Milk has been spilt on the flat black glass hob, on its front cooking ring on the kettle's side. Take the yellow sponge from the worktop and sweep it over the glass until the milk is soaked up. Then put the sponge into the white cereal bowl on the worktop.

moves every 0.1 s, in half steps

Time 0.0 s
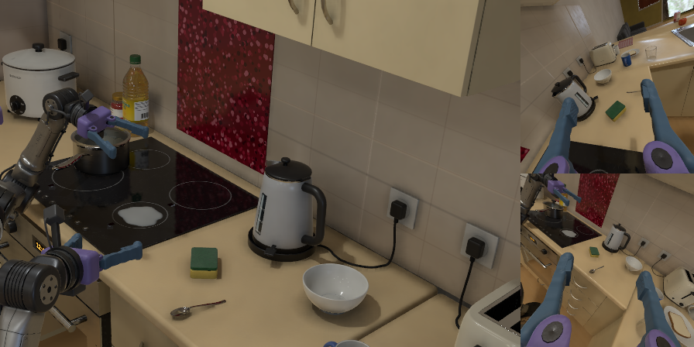C525 R447663519535523591594488467100e416719429 L437670646584521451448512415100e353728688

hold
L510508497503504502500
L525522494507508508500
L542536491510514513500
L553546489514518515500
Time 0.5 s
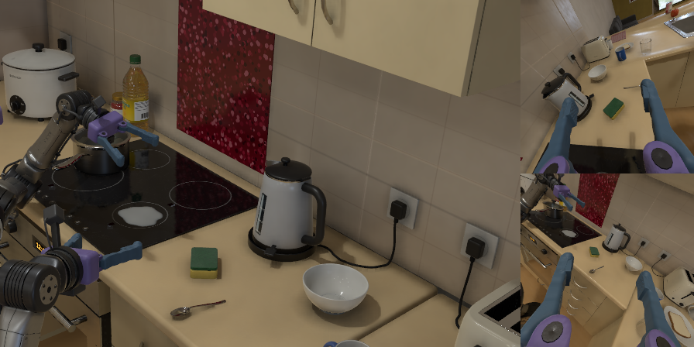C525 R447663519535523591594488467100e416719429 L443676645578530446440513421100e354725689

L561552488518520516500
L564554488520522517500
L564556491518522519500
L564558491518522519500
L564560491518522519500
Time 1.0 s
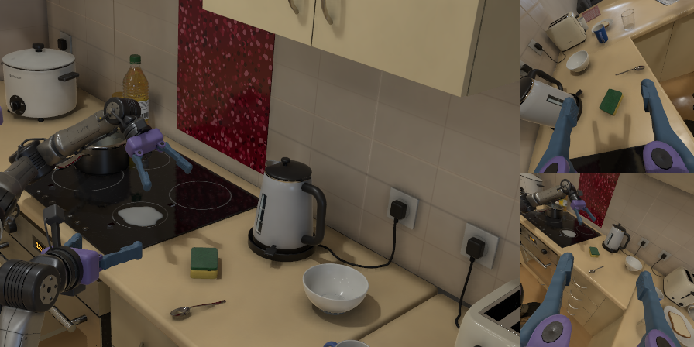C525 R447663519535523591594488467100e416719429 L460690642560551439424514437100e363709693

L562560491518522519500
L559562491517522518500
L556566489517522518500
L551568488518522519500
L544568488520520517500e572444477
